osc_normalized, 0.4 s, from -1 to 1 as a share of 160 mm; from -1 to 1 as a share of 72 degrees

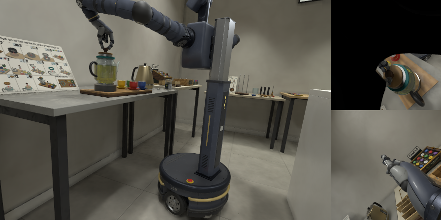R 388 -548 1170, 36 93 8, 90 -37 23, 0, tips 64 96 80, 23 80 105, 5 84 111, -13 79 106, -32 68 91. L 310 566 1062, 1 -1 -100, 6 100 -1, 21, tips 15 -28 124, 23 -64 125, 6 -64 124, -10 -41 61, -22 -40 55. Base. Camera -601 1156 931, 61 -77 -19, -77 -63 7

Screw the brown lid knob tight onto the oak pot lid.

[-0.002, 0.000, -0.001, 0.000, 0.000, 0.000, 1.00, 0.000, 0.000, 0.000, 0.000, 0.000, 0.000, 0.000, 0.000, 0.000, 0.000, 0.000, 0.000, 0.000, 0.000, 0.000, -0.003, 0.002, -0.005, 0.003, 0.000, 0.380, 0.15, 0.000, 0.075, 0.001, 0.001, -0.076, 0.001, 0.000, -0.081, 0.005, 0.000, 0.000, 0.013, -0.001, 0.000, 0.014, 0.000, 0.000, 0.000]
